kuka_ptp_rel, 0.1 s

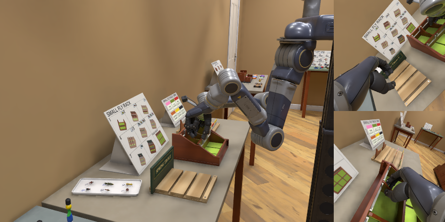R joints -57 44 25 50 -59 -100 130, 503 24 96, 34 -2 -94, 1 -100 3, 3, tips 15 37 124, 24 55 125, 6 55 125, -10 43 56, -22 42 50. L joints 46 21 5 113 34 -112 -46, 376 394 219, 0 0 -100, -97 24 0, 24, tips 15 -27 124, 23 -66 126, 7 -66 125, -10 -40 66, -22 -39 59. Torso joints 722. Base. Camera 112 1344 576, 37 -89 -26, -93 -38 0

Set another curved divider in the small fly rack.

R: GRIP(7.7)
R: SET_thumb({thumb_x -0.1, thumb_y -1.6, thumb_z 0.1})
R: SET_index({index_x 0.1, index_y 1.7, index_z -0.1})
R: SET_middle({middle_x 0.3, middle_y 1.7, middle_z 0.1})
L: GRIP(24.2)
